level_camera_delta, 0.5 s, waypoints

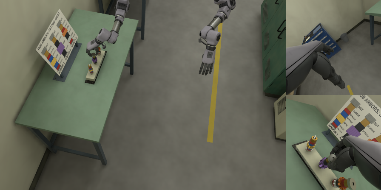R -338 1516 1227, -1 100 0, -99 -1 -16, 25, tips 15 27 125, 22 67 126, 5 65 126, -11 40 66, -27 37 59. L 462 1372 1024, 0 100 0, 23 0 97, 96, tips 15 12 123, 26 -105 124, 5 -106 125, -16 -106 122, -40 -102 103. Base. Camera 1677, 3 87 50, 100 -3 0

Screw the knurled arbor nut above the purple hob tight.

R500501500500518500482t502524492i499485495m500488494r500500495l500500497 L500500500 B500500500
